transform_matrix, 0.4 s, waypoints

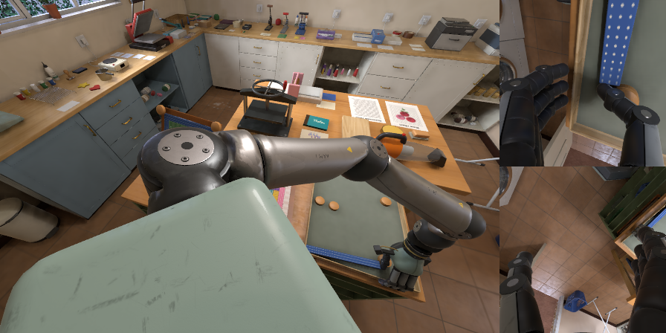R 390 -359 442, 0 0 -100, 0 100 0, 126, tips 0 -75 145, 23 74 147, 0 74 147, -23 74 147. L 537 -69 34, -21 -23 -95, 64 70 -31, 35, tips 0 27 145, 23 -26 147, 0 -26 147, -23 -26 147. Base. Head 64 52. Camera 86 66 727, 27 55 -79, 90 -44 0
right matrix: -1.000 0.000 -0.002 0.390 0.000 1.000 0.002 -0.359 0.002 0.002 -1.000 0.442; gripper: 0.126; thumb: 0.000 -0.075 0.145; index: 0.023 0.074 0.147; middle: 0.000 0.074 0.147; ring: -0.023 0.074 0.147
left matrix: -0.738 0.642 -0.208 0.537 0.675 0.702 -0.227 -0.069 0.001 -0.308 -0.952 0.034; gripper: 0.035; thumb: 0.000 0.027 0.145; index: 0.023 -0.026 0.147; middle: 0.000 -0.026 0.147; ring: -0.023 -0.026 0.147
base: 0.000 0.000 0.000
head: 1.113 0.906

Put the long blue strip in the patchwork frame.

right matrix: -1.000 0.000 -0.001 0.390 0.000 1.000 0.001 -0.358 0.001 0.001 -1.000 0.442
left matrix: -0.739 0.641 -0.209 0.556 0.674 0.703 -0.226 -0.048 0.002 -0.307 -0.952 0.034; middle: 0.000 -0.025 0.147; ring: -0.023 -0.026 0.146
base: 0.001 0.000 0.000
head: 1.112 0.906
